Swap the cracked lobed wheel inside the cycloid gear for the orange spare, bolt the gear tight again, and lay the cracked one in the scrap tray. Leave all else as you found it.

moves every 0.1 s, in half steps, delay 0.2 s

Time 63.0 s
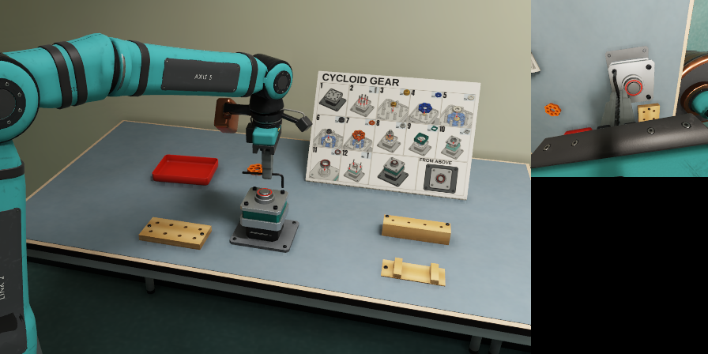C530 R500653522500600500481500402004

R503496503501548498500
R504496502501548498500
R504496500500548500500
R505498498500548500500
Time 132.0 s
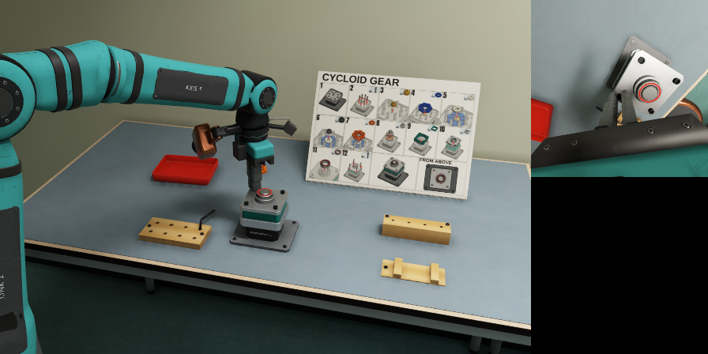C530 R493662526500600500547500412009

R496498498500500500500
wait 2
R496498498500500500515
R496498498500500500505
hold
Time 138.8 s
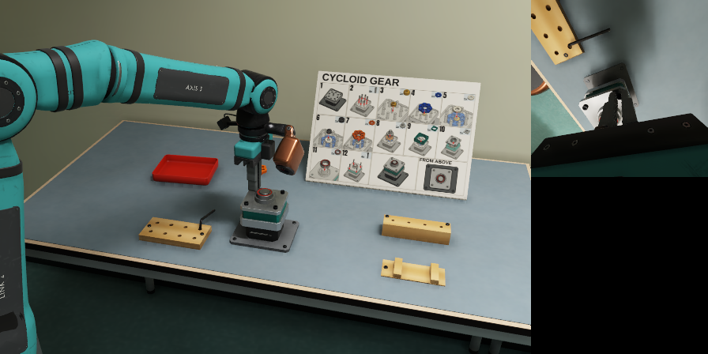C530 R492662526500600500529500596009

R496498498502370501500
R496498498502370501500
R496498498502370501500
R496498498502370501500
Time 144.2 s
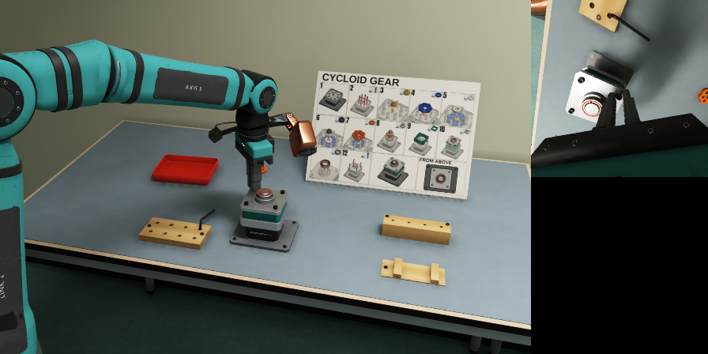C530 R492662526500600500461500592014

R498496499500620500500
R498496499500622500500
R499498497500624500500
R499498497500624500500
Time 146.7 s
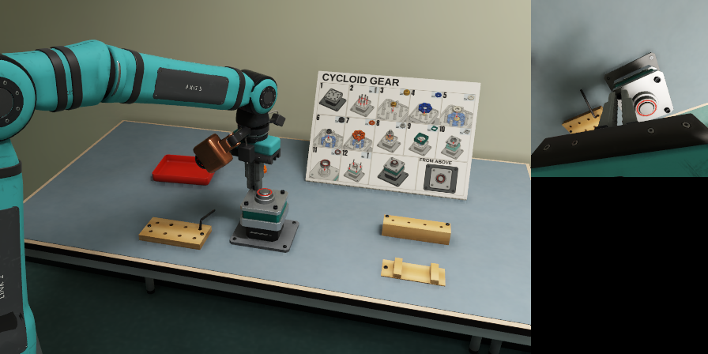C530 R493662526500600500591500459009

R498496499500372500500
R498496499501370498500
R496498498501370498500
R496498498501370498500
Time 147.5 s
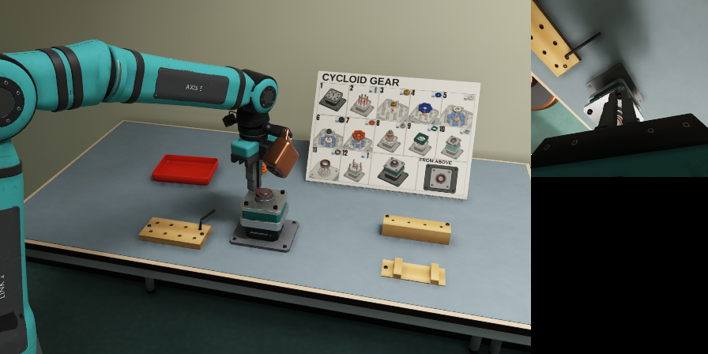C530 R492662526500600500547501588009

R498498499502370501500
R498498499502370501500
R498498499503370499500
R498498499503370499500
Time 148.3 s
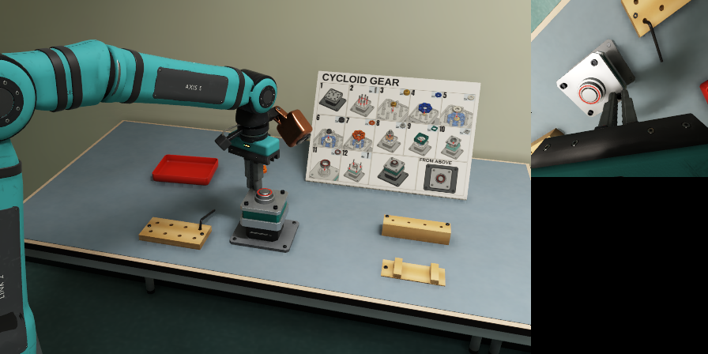C530 R492662526500600499413500550009

R498500499502370501500
R498498499500370500500
R498498499500370500500
R496498498499370502500
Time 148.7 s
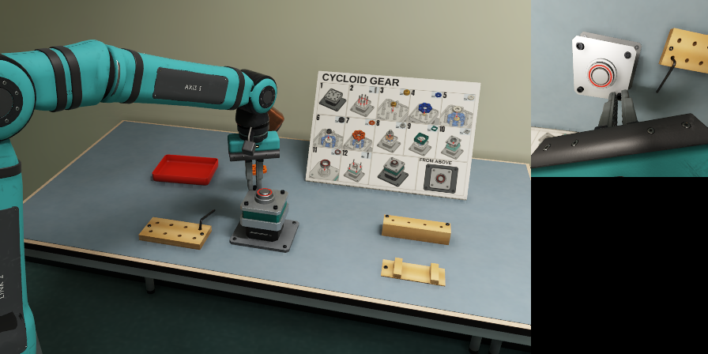C530 R492662526500600500403500476009

R496498498499370502500
R496498498499370502500
R498498499499370502500
R497498501499370502500
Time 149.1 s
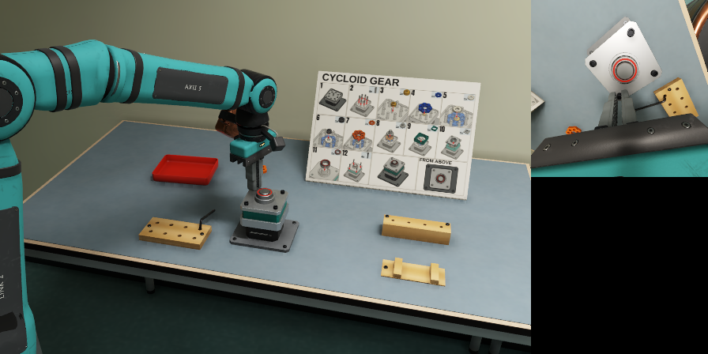C530 R492662526501600500447500415009

R498500499499370502500
R498500499500376500500
R498500499500412500500
hold
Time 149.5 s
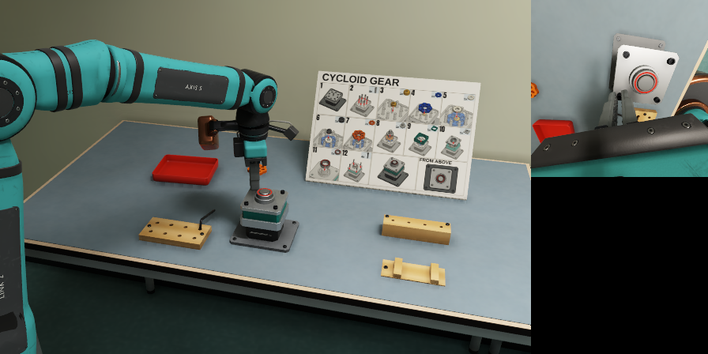C530 R492662526500600500521500402009

hold
hold
hold
R498500499500500500500
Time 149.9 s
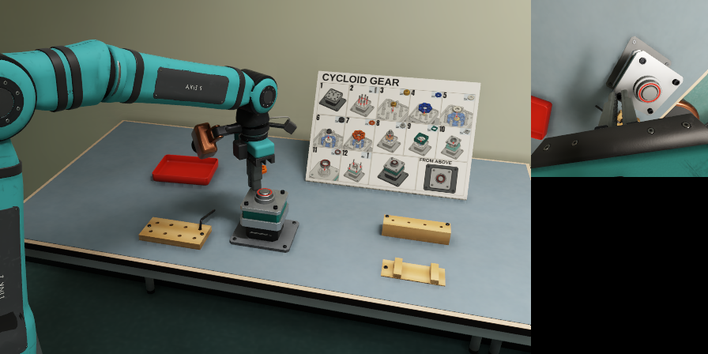C530 R492662526500600500548500412009

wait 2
R498498499
R496496498
hold
R496494498
hold
R498494499
hold
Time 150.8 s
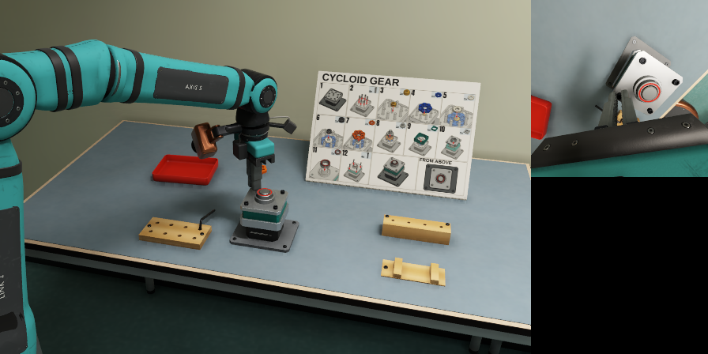C530 R492662526500600500548500412009

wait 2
R498494499
hold
R498494499
hold
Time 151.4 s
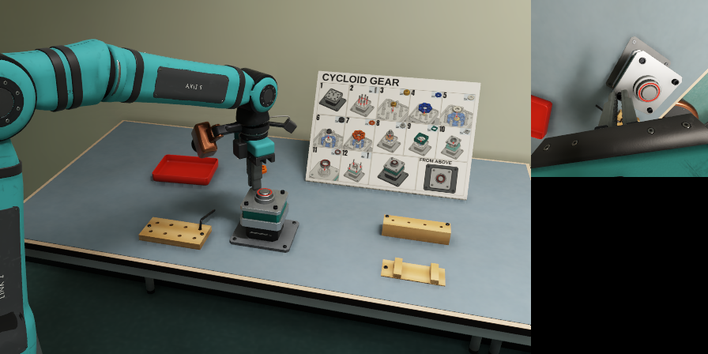C530 R492661526500600500548500412009

R499496497
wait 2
R498494499500504500500
R498492499500506500500
R498488499500512500500
R499484497500516500500
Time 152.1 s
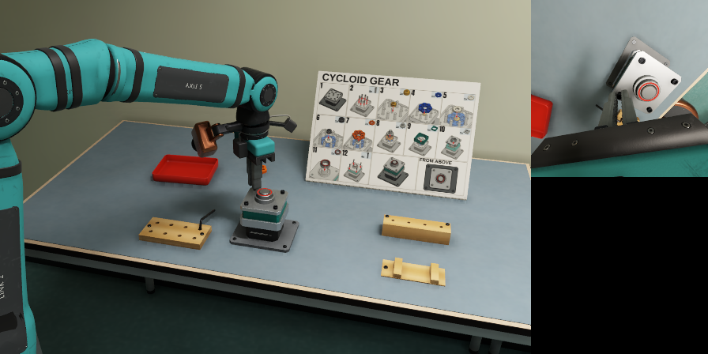C530 R493661526500600500548500412009

R499482497501522498500
R498482499501526498500
R498482499500532500500
R497484501500538500500
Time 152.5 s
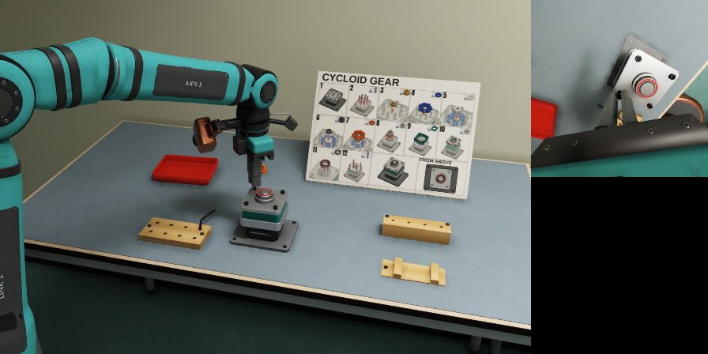C530 R493659526500600500540500408009

R498484499500542500500
R496484498500544500500
R497484497500544500500
R497484497502544501500
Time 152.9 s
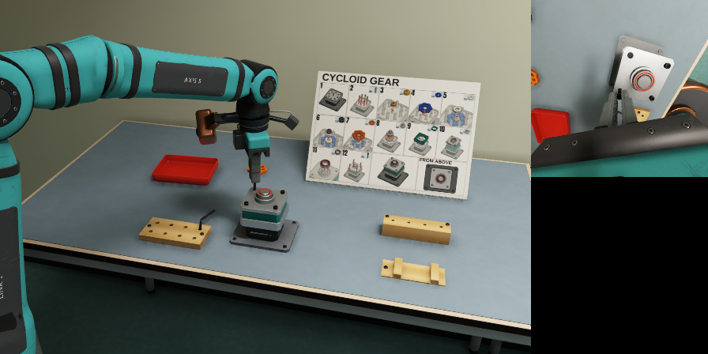C530 R493657526500600500520500402009

R496484498501544498500
R498484499501546498500
R498484499500546500500
R498484499500544500500
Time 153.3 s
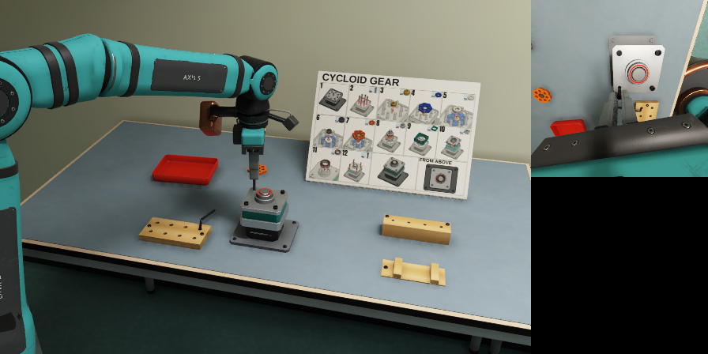C530 R492654526500600500494500400009

R498484499500544500500
R498484499500544500500
R498484499500546500500
R498486499501544498500
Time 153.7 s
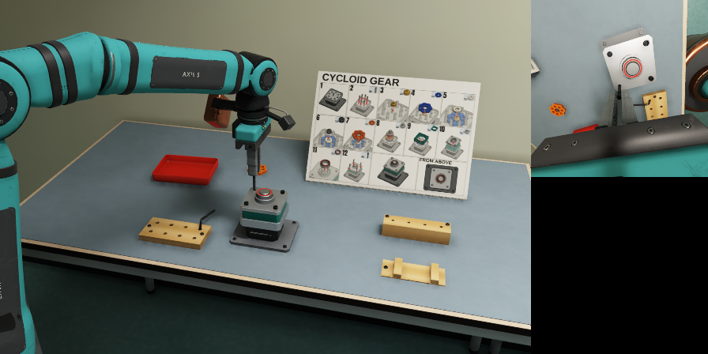C530 R492652526500600500467500405009

R496486498501538498500
R496488498501528498500
R497492497500518500500
hold
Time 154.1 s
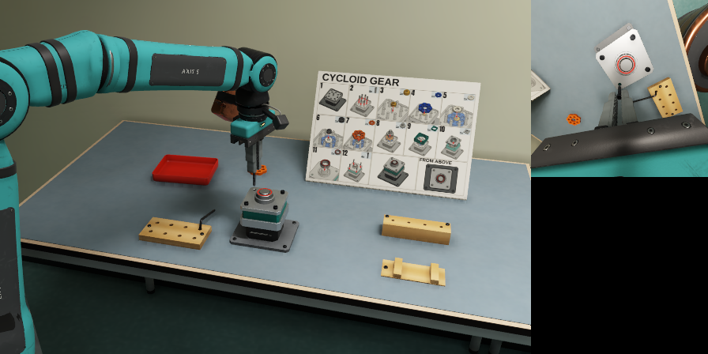C530 R492650526500600500444500417009

hold
R498496499
hold
hold
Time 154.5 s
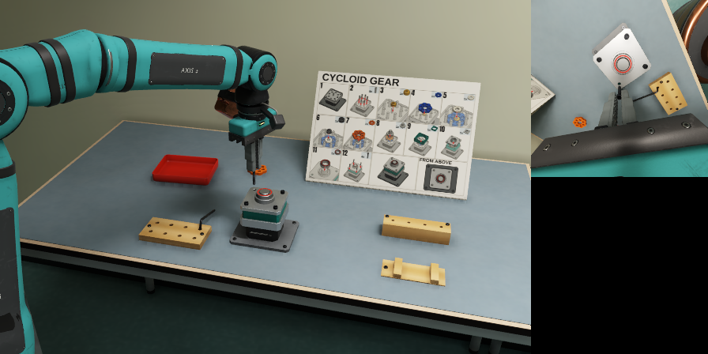C530 R492649526500600500438500422009

R512492497500508500500
R531488495500516500500
R558484494500528500500
R579482492500538500500
R595488491501544498500
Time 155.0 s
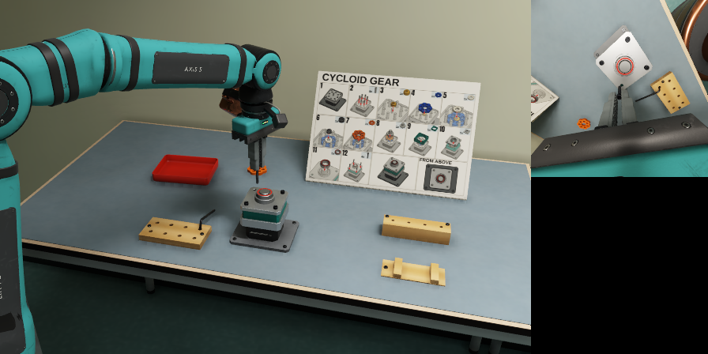C530 R495648526500600500434500425009

R605496487501546498500
R612506486501546498500
R613510484501546498500
R611512483501548498500
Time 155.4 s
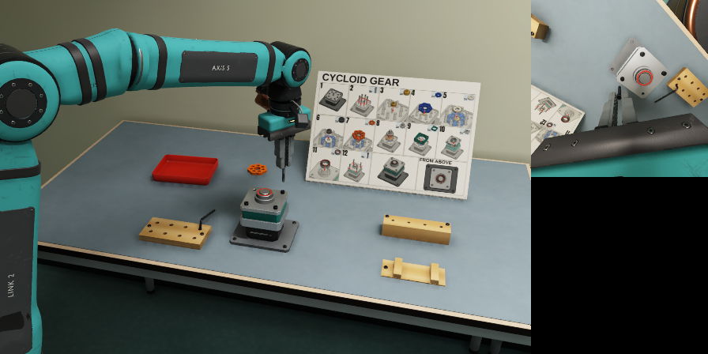C530 R511647524499600500417500444009

R610510482498548499500
R611510483498546499500
R612510486499546497500
R614508487501546498500
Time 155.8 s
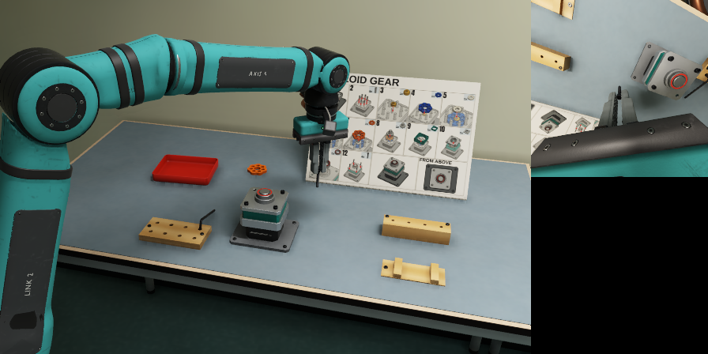C530 R531649522499600500405499470009

R612508486501546498500
R606516485501542498500
R597528485499538497500
R585538488499532497500
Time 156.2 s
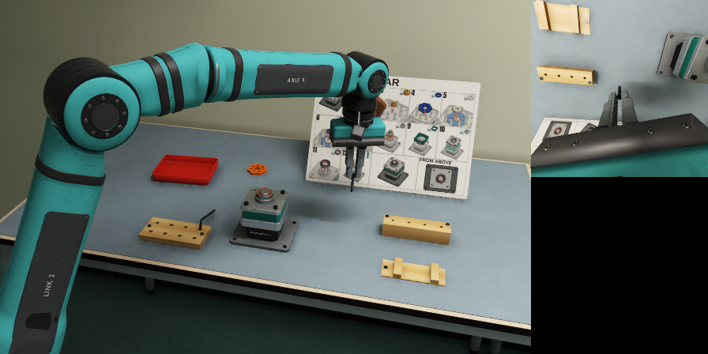C530 R550651520499600500400499496009

R575546491500528500500
R569550490500526500500
R563550487500524500500
R543542487
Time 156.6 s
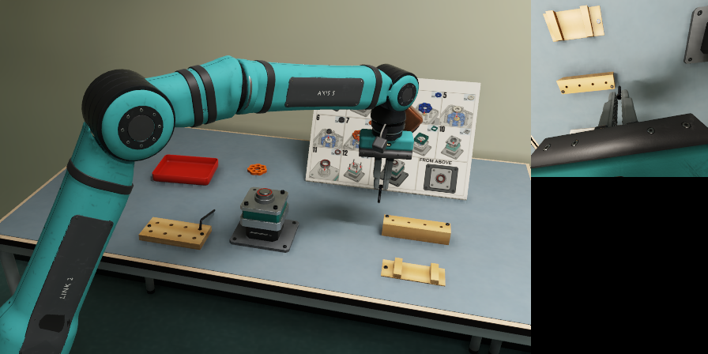C530 R565658518500600500401500516009

R521532492501508498500
R503518497
R496510498
R496506498
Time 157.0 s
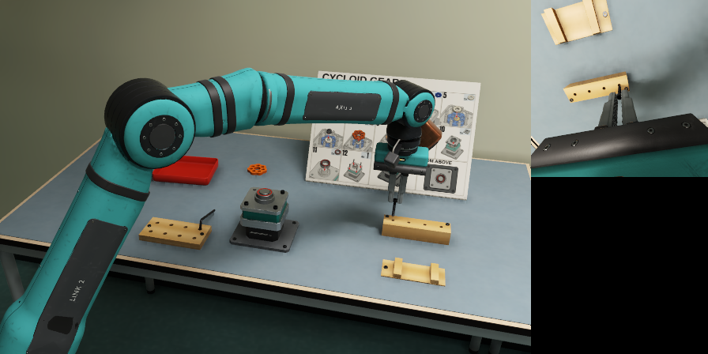C530 R572666517500600500403500525009

hold
hold
hold
hold
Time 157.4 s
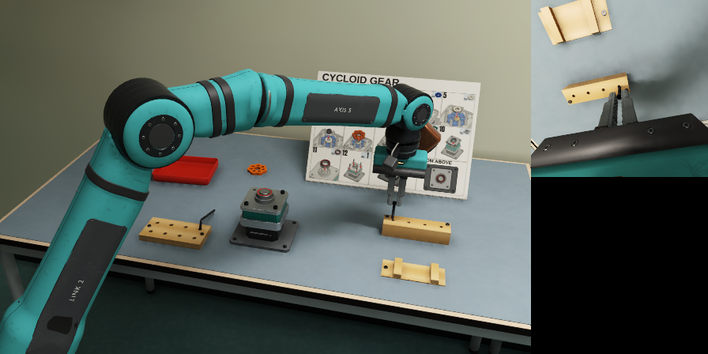C530 R572667516500600500403500525009

R503498499
R504498500
R504500500
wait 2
R498500499
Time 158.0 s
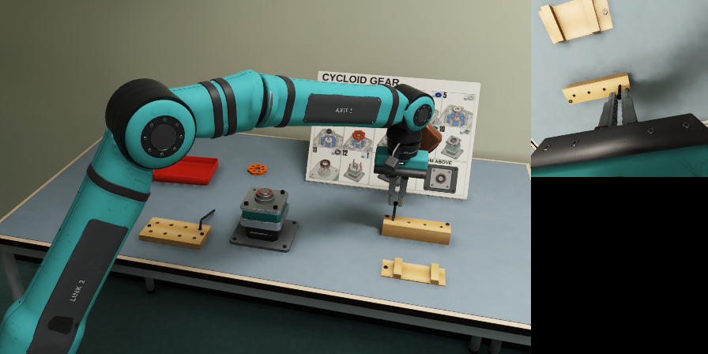C530 R573668517500600500403500525009

hold
R498502499
R498502499
R498504499
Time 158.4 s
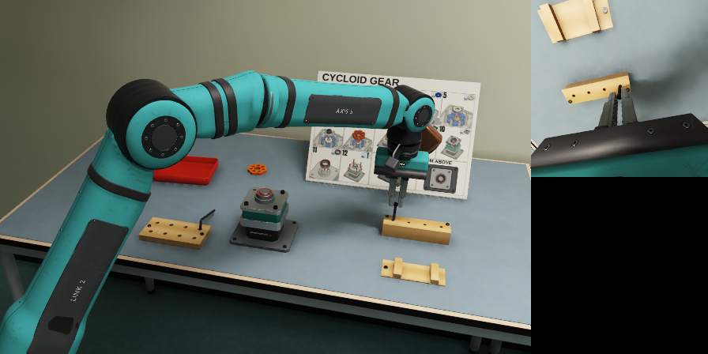C530 R573668517500600500403500525009

hold
hold
hold
hold
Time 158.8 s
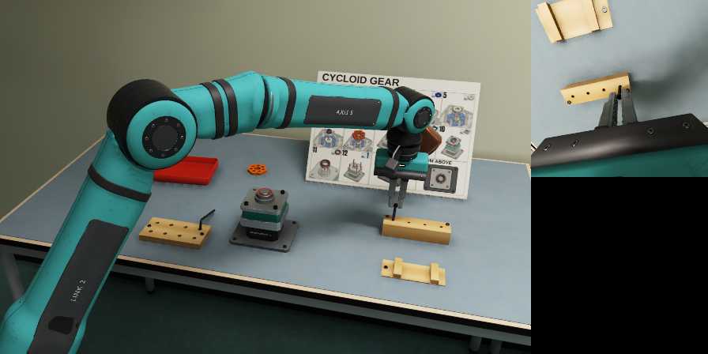C530 R573669517500600500403500525009

R497498497
R497502497
R497508497
R498512499
R498514499
R498514499
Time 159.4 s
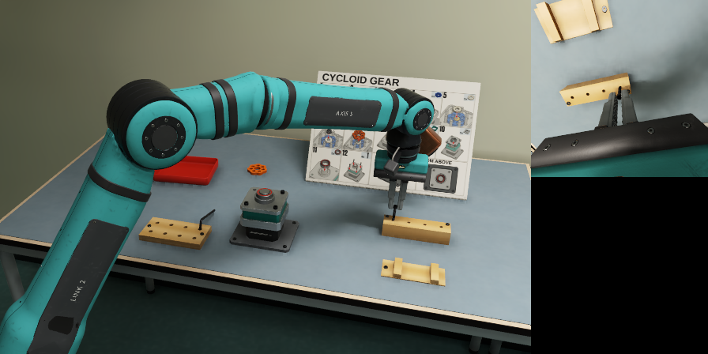C530 R573670517500600500403500525009

R498514499
R498512499
R499510497
R499508497
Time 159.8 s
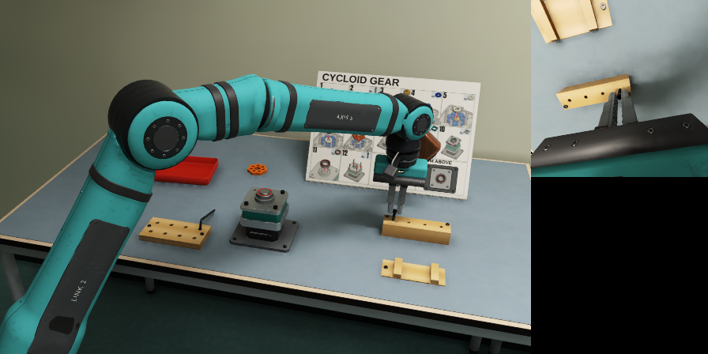C530 R573673517500600500403500525009

hold
hold
hold
hold
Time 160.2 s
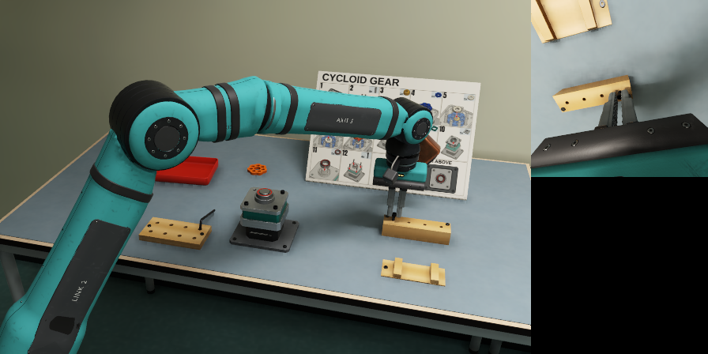C530 R573675517500600500403500525009

R499498497500500500515
R499498497500500500506
hold
R498496499
hold
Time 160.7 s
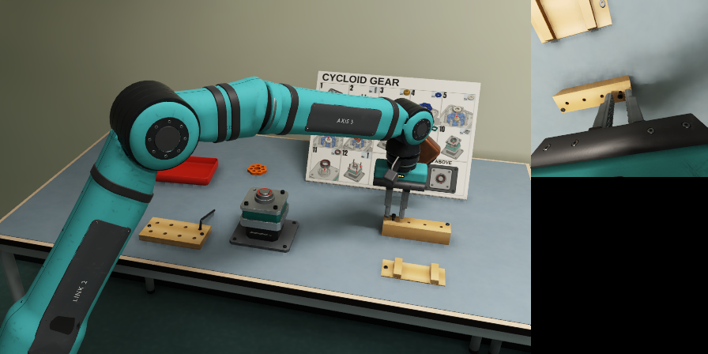C530 R573675516499600500403499525019

hold
R498490499500502500500
R498484499500504500500
R498476499500508500500
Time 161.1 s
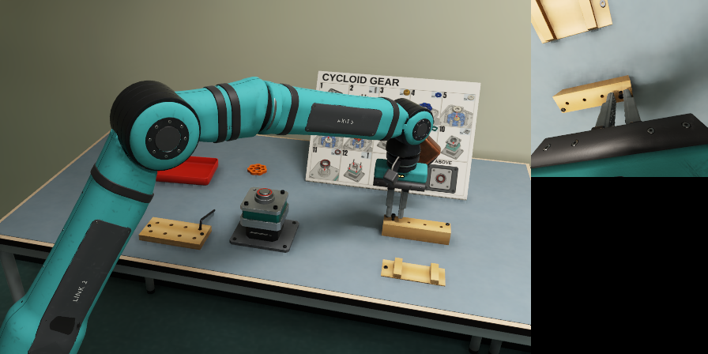C530 R573675517500600500403500525015

R498470499501510498500
R496466500501514498500
R489466499500520500500
R483470499500530500500
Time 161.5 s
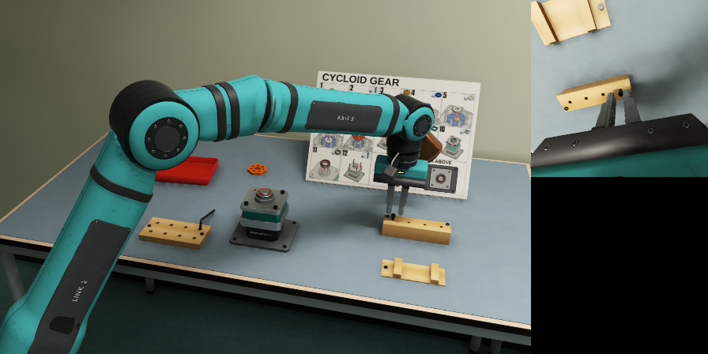C530 R573673517500600500404499528015

R477476498500540500500
R471476500500544500500
R469476501500548500500
R469476501500548500500
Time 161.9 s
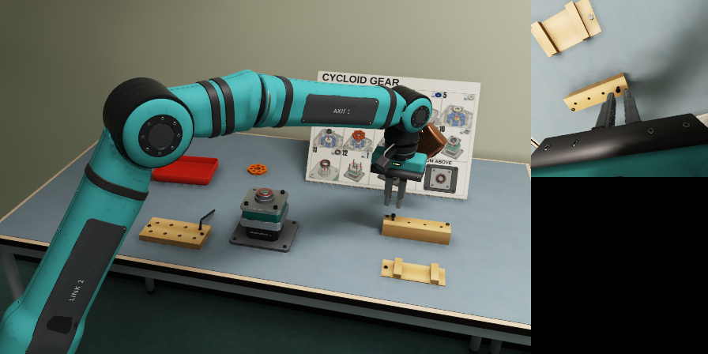C530 R571668517500600500410500543015

R469478501500548500500
R469480501500548500500
R470478499500548500500
R470476499498546499500
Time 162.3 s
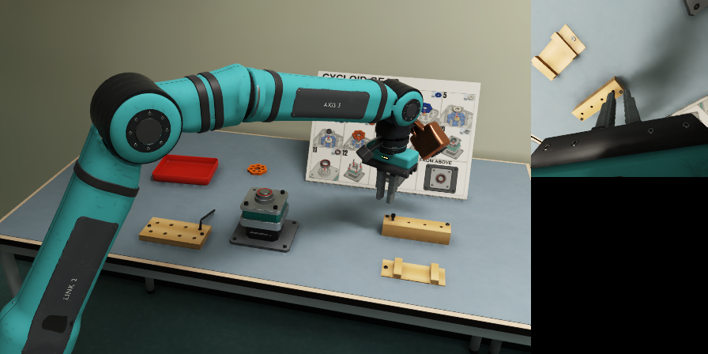C530 R566665517500600500425500566015

R470478499498546499500
R469480501500546500500
R469480501500548500500
R467480500500548500500
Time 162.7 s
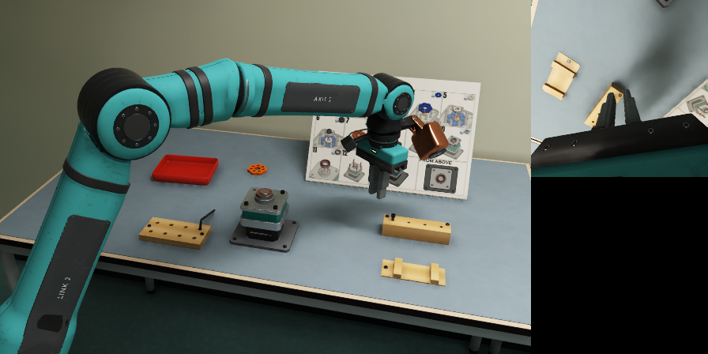C530 R561661517500600500446500584015

R464482501500548500500
R462484502500548500500
R462486502500546500500
R461488504500546500500
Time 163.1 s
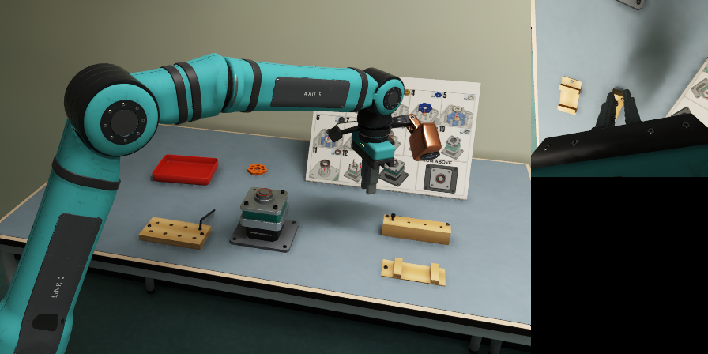C530 R556659518500600500472500596015

R461490504500546500500
R459490503500548500500
R459488503500548500500
R459488503500548500500
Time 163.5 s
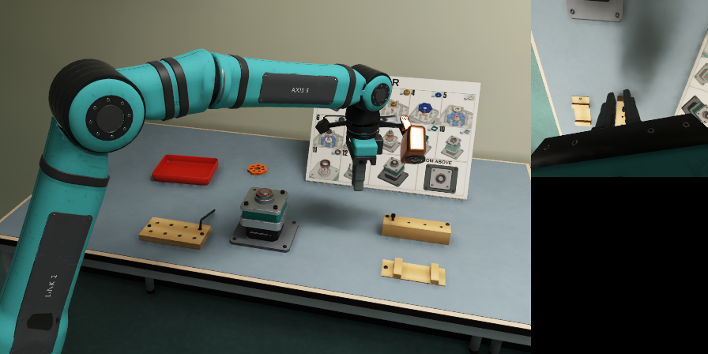C530 R550657518500600500500500600015

R459490503500548500500
R459490503500546500500
R459490503500546500500
R459490503500546500500
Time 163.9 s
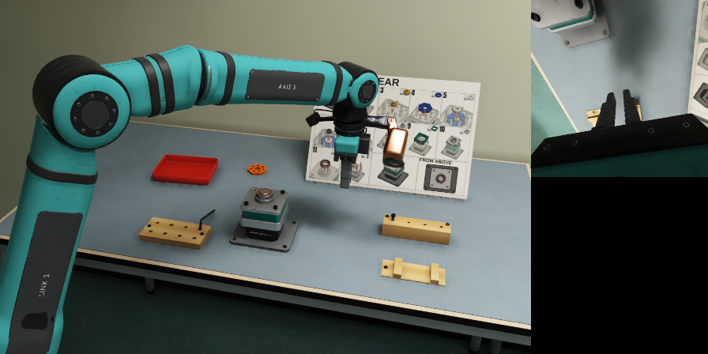C530 R543656519500600500528500596015

R457488502500548500500
R455488501500548500500
R455490501500548500500
R457494502500548500500
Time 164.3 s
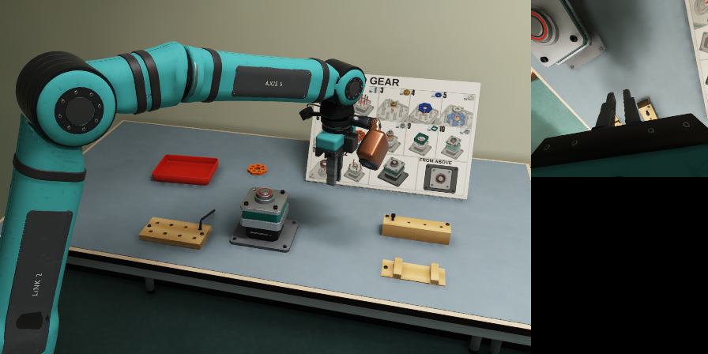C530 R536655520501600500553500585015

R457498502500546500500
R460502501501546503500
R462502502501546503500
R462500500500548500500
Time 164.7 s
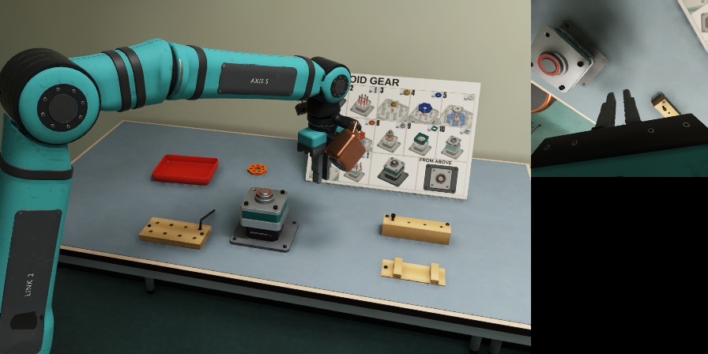C530 R529654520501600500575500566015

R461498499500548500500
R460498501500548500500
R460502501500548500500
R460502501500546500500
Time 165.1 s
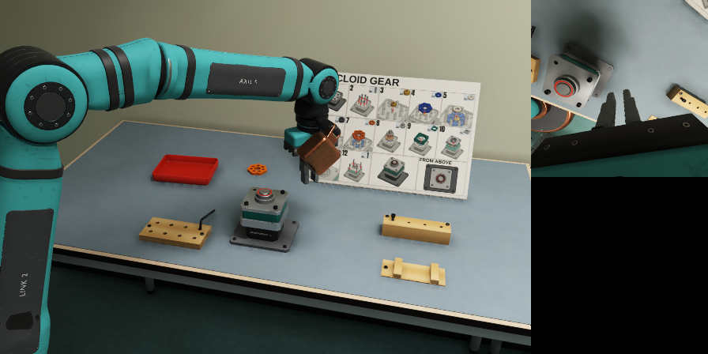C530 R523655521500600500591500543015

R460500501500546500500
R460500501500546500500
R462502502500548500500
R465504499502548501500
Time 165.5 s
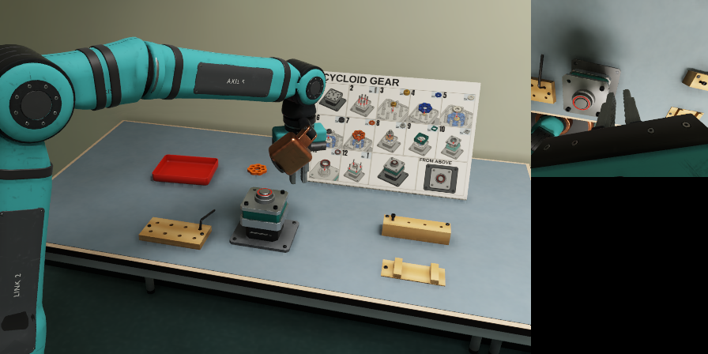C530 R517655521500600500599500516015

R468506498502548501500
R477510498502546501500
R487514500500546500500
R492518498499548502500
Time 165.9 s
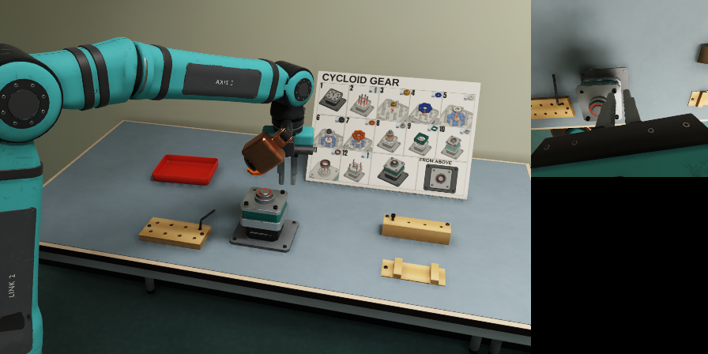C530 R511656521500600500599500487015

R495518497499546502500
R495514497500540500500
R496508498500530500500
R496504498500518500500
